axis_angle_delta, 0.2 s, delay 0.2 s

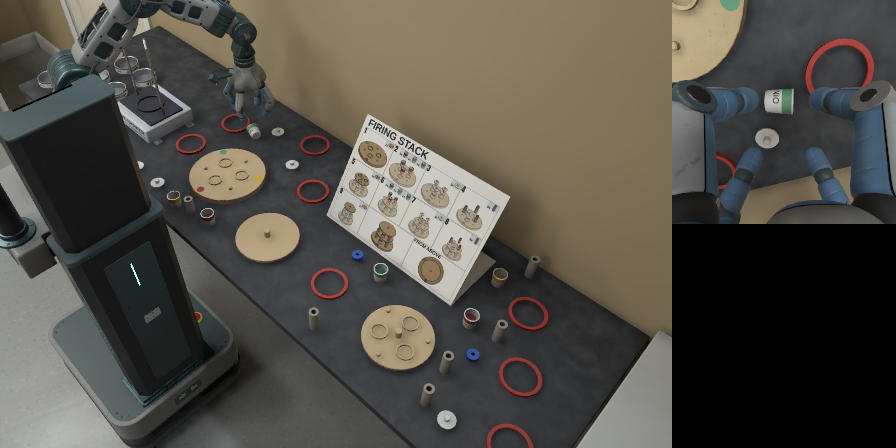R 16 -568 859, 0 1 -100, 44 -90 -1, 72, tips 0 -45 157, 45 0 158, 0 45 158, -45 0 158. Base. Camera -1166 253 1907, 47 -48 -74, -71 -71 0

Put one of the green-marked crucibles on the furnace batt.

position: 1.9 -0.6 -2.6; gripper: 7.2; thumb: 0.0 0.1 0.0; index: 0.0 0.0 0.0; middle: 0.0 0.0 0.0; ring: 0.0 0.0 0.0
base: 0.0 0.0 0.0
